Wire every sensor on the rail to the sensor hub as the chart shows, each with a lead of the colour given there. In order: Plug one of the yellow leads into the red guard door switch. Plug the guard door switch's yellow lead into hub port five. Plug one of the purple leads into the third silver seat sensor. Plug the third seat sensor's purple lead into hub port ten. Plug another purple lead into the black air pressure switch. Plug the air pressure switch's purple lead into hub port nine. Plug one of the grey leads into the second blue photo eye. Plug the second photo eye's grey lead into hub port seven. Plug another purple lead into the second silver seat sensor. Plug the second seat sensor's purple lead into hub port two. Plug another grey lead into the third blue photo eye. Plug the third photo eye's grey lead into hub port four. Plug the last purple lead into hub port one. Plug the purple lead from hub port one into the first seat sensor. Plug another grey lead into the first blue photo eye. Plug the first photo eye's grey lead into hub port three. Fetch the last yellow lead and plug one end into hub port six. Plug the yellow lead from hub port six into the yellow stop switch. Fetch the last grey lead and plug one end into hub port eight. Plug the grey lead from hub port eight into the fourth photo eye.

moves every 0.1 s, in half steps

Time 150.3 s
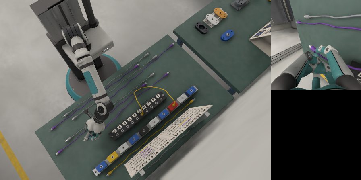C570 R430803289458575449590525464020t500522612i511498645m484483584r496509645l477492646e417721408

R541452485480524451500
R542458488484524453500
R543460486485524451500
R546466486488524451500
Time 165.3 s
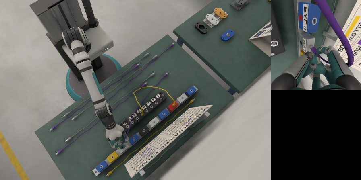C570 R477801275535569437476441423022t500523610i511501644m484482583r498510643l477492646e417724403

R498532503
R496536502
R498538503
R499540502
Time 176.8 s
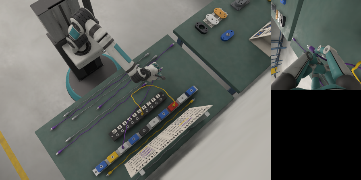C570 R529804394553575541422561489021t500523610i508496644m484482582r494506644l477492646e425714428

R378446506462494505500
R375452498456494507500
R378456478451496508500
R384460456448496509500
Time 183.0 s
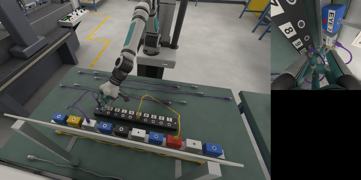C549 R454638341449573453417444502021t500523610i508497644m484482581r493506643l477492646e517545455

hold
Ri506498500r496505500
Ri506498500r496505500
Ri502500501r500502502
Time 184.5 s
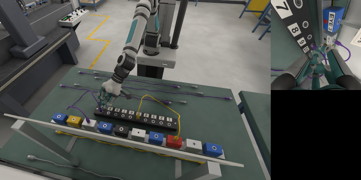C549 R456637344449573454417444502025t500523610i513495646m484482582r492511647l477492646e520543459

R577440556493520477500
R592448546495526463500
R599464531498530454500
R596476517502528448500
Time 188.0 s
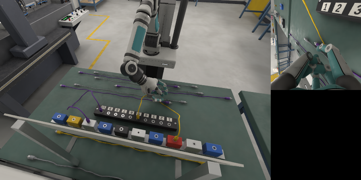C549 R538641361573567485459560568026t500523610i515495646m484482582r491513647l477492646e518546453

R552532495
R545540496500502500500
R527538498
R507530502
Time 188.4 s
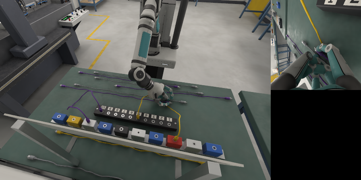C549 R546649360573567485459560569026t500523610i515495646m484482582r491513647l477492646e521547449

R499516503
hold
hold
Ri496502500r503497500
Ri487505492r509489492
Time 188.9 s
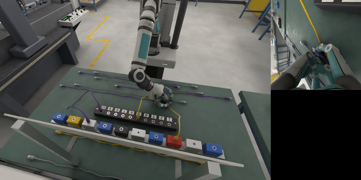C549 R546651360573567485459560568025t500523610i515495647m484482582r491512647l477492646e520548448

Ri487505492r509489492
Ri487505491r509489491
Ri488507491r510490491
Ri488508492r511491492
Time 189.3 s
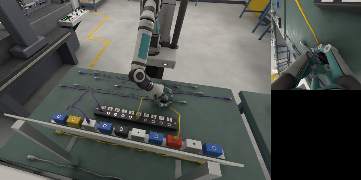C549 R546651360573567485459560568023t500523610i511494644m484482581r491508645l477492646e520548448

hold
hold
hold
R506478498
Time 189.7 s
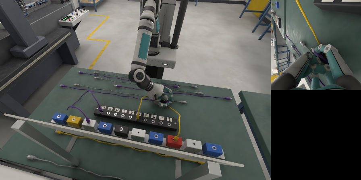C549 R546651360573567485459560568023t500523610i511494645m484482582r491509645l477492646e520548448

R513464495
R528476489500502500500
R539502485
R530520489
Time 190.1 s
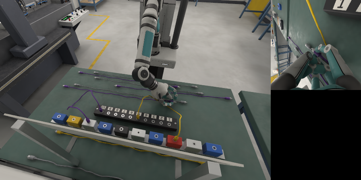C549 R551647358573567485459560569023t500523610i511494645m484482581r491509645l477492646e523547449

R509522496
R498512501
hold
R499498503
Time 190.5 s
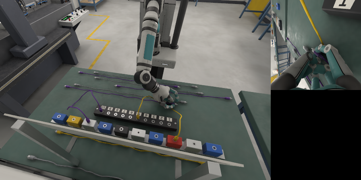C549 R553651356573567485459560569023t500523610i511494645m484482582r491509645l477492646e523549447

hold
Ri504499499r497504499
Ri506498500r496505500
R499498503i506498500r496506500
Ri507498500
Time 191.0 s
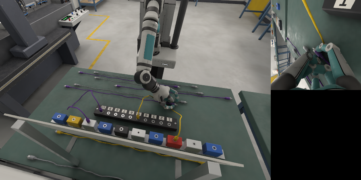C549 R553651356573567485459560569027t500523610i516493644m484482581r488513645l477492646e523549447

Ri502500501r500501501
Ri499502502r502499502
Ri496503501r503498501
Ri497502501
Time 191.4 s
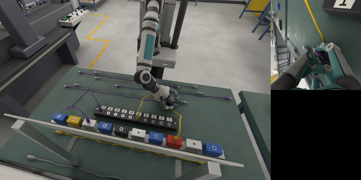C549 R553651356573567485459560569027t500523610i518493646m484482582r488514646l477492646e523549447

Rr502499500
hold
hold
R497468503498500501500
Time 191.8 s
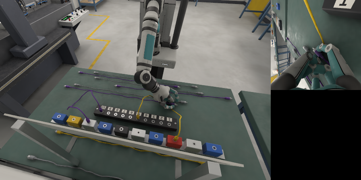C549 R553651356573567485459560569026t500523610i515494646m484482582r490513646l477492646e523549447

R491442504496498501500
R467446510
R446468514500500500500
R447490512502502499500
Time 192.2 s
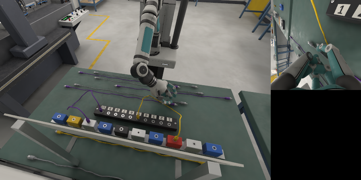C549 R547641358572567484459561568026t500523610i515495646m484482582r491513646l477492646e522545452

R463508510
R479510508502500499500
R491502504
hold
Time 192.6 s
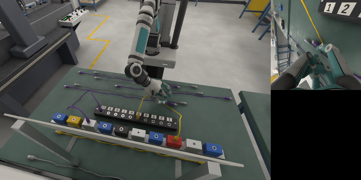C549 R541642359573567484459560569026t500523610i515495646m484482582r491513646l477492646e520546452

hold
R515508499500502500500
R527518498498504501500
R527528498500506500500
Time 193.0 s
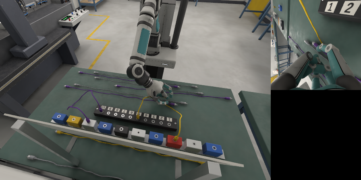C549 R544645358572567483460560569026t500523610i515495646m484482582r491513646l477492646e521546451

R521534499499508498500
R511532500
R501524502500502500500
R499510503
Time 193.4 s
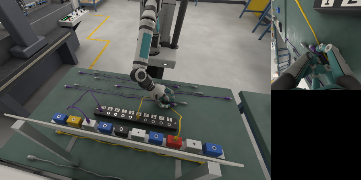C549 R547651358572567481463560571026t500523610i513493646m484482582r490512646l477492646e521548449

Ri502502501
R501504502
hold
Ri495505499r506496499
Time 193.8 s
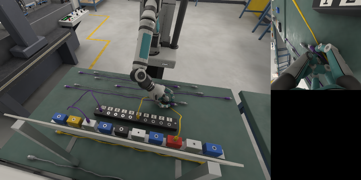C549 R547651358572567480463560571026t500523610i512492645m484482581r489511646l477492646e521548449

Ri488508492r510490492
Ri488508491r510490491
Ri488507491r510490491
Ri489509490r511491490
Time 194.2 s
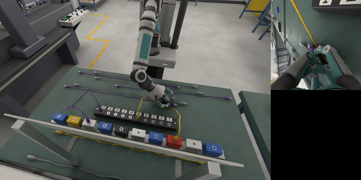C549 R547652358572567481463560571021t500523610i506495642m484482582r494505642l477492646e521548449

Ri490511490r512492490
hold
Ri490511491r511492491
hold
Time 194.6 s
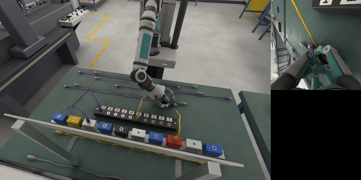C549 R548652358572567481463560571021t500523610i506496641m484482581r495506642l477492646e521548449

hold
R493472498494498502500
R488442496488496507500
R476412494475492518500
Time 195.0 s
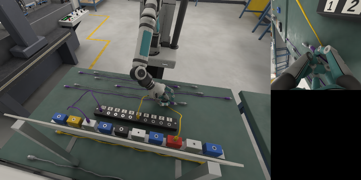C549 R546646357570568479460562567021t500523610i507497642m484482582r495507642l477492646e522546452

R465400492464486529500
R452402491460484535500
R443412492460484536500
R440424493462484540500
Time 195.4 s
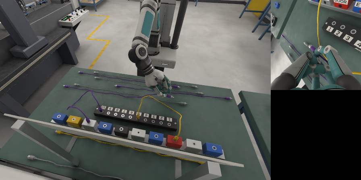C549 R536626354556575465438566543021t500523610i507498642m484482582r495507642l477492646e525539467

R438432494465484543500
R433438493468484544500
R433440491469482544500
R434444489473482547500
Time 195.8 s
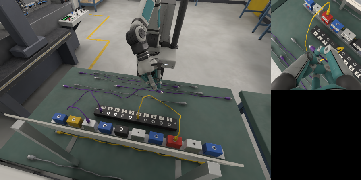C549 R521612352536580451415549518021t500523609i507498642m484482582r495507642l477492646e527536477

R434448484475482548500
R435454475477480547500
R435460463478480549500
R438470449482478549500
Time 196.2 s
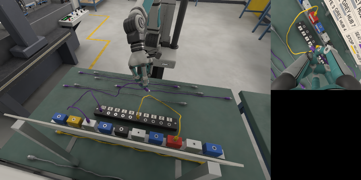C549 R506602346515579441401517498021t500523610i507498642m484482582r495507642l477492646e527536479

R442478438485476551500
R445486427487476550500
R447494417489476551500
R446506409491474550500
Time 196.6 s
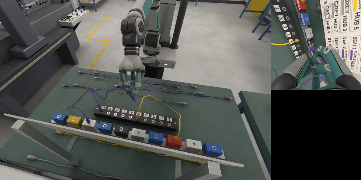C549 R495599332499576435403483481021t500523610i507498642m484482582r495507642l477492646e524539467

R448520407493474550500
R454550419499476543500
R466578438505478535500
R480588465507484525500
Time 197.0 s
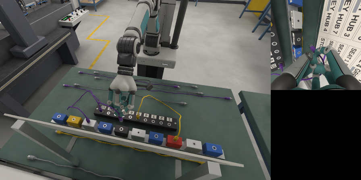C549 R483609311486573433422450462021t500523610i507498642m484482582r495507642l477492646e520547450

R492580486508490516500
R497560499
R499540503501498502500
R500520504
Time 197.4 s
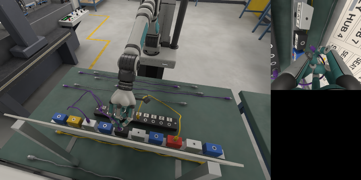C549 R482623309484574435428446456021t500523610i507498642m484482581r495507642l477492646e519550445

R500508504
R499500503
hold
hold
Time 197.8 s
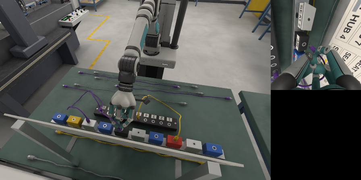C549 R482624309484574435429446456021t500523610i507498642m484482582r495507642l477492646e519551445

hold
R501498508502500499500
R501500515506500500500
R503500518506500500500
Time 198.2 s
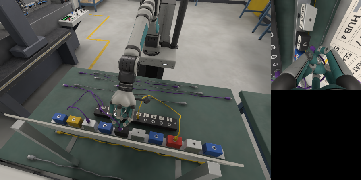C549 R482625311484576437428447455021t500523610i507498642m484482581r495507642l477492646e519550445

R502502516506500500500
R502502510
R500502504
R499504503
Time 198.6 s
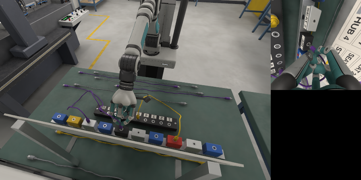C549 R483625313484577439428448453021t500523610i507498642m484482582r495507642l477492646e519550446

R499506503
R500506504
R500508504
R500510504
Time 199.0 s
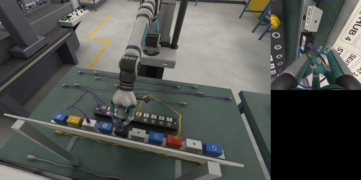C549 R483627313484577439428448453021t500523610i507499642m484482581r496508642l477492646e519550446

R500512504
R500512504
R500516504
R500518504
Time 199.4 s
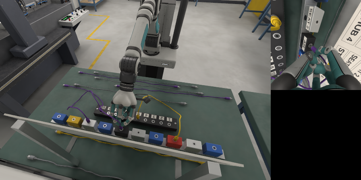C549 R483628313484577438429448454022t500523609i509501642m484482582r497509643l477492646e519550446

R500520504
R500522504
R500524504
R500526506i485503490r507486490
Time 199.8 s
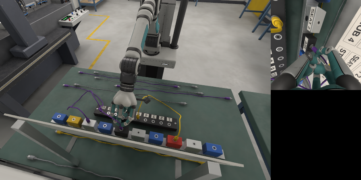C549 R483630314484577438429447454022t500523610i510502642m484482582r497510643l477492646e519550446

R500522504i486504490r508487490
R500526504
R500530504
hold
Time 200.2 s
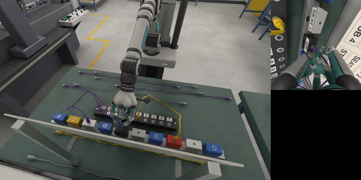C549 R483630314483576437429447454023t500523610i511504642m484482581r499512642l477492646e519550446

hold
hold
R498524501
R498510494
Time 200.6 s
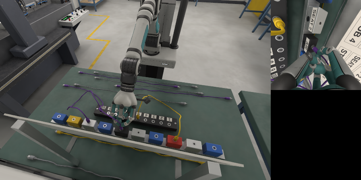C549 R483630314483576437429447454023t500523610i511504642m484482582r499512642l477492646e519550446

R496498489
R496498491
hold
R498502501
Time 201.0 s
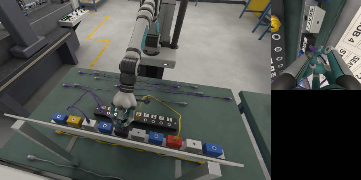C549 R483629313484577439429448453021t500523610i508500641m484482581r496508642l477492646e519550445

hold
Ri495503496r504496496
Ri506498500r496506500
hold
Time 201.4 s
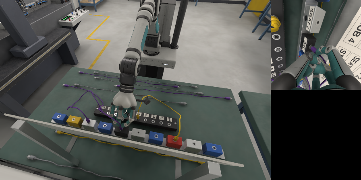C549 R483629313484577439428448453022t500523610i509500641m484482582r495509641l477492646e519551445

Ri507498500
Ri508497501r496506501
Ri502498503r499501503
Ri495500501r502496501
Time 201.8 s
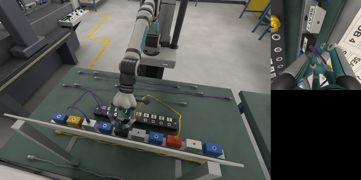C549 R483630313484578439428448453027t500523610i517496643m484482581r491515643l477492646e519551445

Rr503494500
Ri495500501r502496501
Rr500499502
Ri500499502r499501502
Ri502499502r499501502
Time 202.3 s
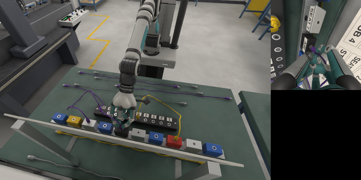C549 R483630313484577439428448453024t500523610i513496645m484482582r492511646l477492646e519551445

Ri502499502
hold
R503490520
R511478545
R511456573503494507500
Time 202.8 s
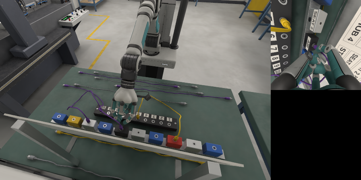C549 R484627319484577439429448453025t500523610i514496646m484482581r492512647l477492646e520548449

R506440594507486519500
R482446605512480527500
R451464608519480533500
R430480603525478538500
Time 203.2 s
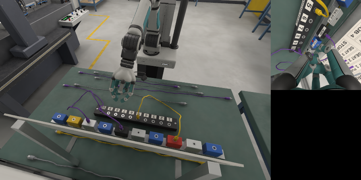C549 R478617341475579444450440438025t500523610i514495646m484482582r492511647l477492646e524539468

R422488598529476543500
R422492594533474543500
R424492588535474540500
R425492584538474539500
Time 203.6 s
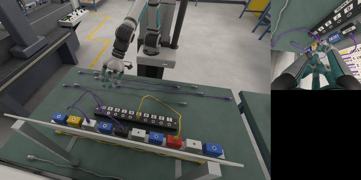C549 R461615361460581456482446417025t500523610i514495646m484482581r492511647l477492646e525536478

R428494581540474538500
R427496573541474536500
R420498565543476535500
R414504554546478532500
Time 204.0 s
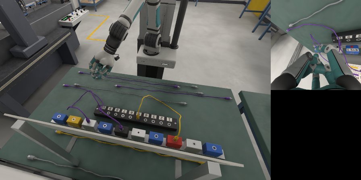C549 R447614375448580470508469405024t500523610i514495646m484482582r492511647l477492646e525536480

R407510542547478529500
R400514529549478528500
R394520519552478525500
R391530511553478523500
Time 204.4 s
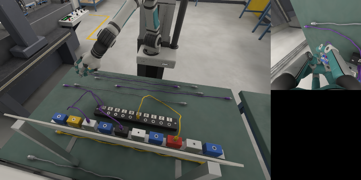C549 R422618383435575491529514405025t500523610i514495646m484482581r492511647l477492646e518539471

R386540509553480521500
R390554514551482515500
R399568521551484511500
R416572526543490507500
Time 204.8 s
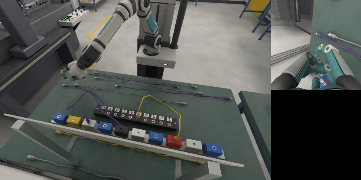C549 R402629386429570507537547420024t500523609i514495646m484482582r492511647l477492646e504548457

R436570524533494502500
R457556523522496500500
R474540516511498500500
R486520509
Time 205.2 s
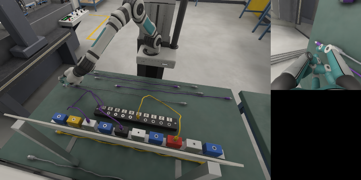C549 R391642391428567517540560431025t500523610i514495646m484482582r492511647l477492646e496555450

R495508504
hold
hold
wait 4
R503498503
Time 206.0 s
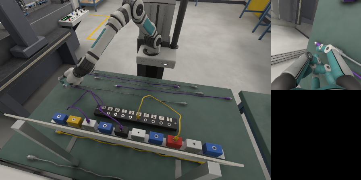C549 R391642391428567517539560430025t500523610i514495646m484482582r492511647l477492646e495556450

hold
hold
hold
R491518510501492502500
R486538518501486502500
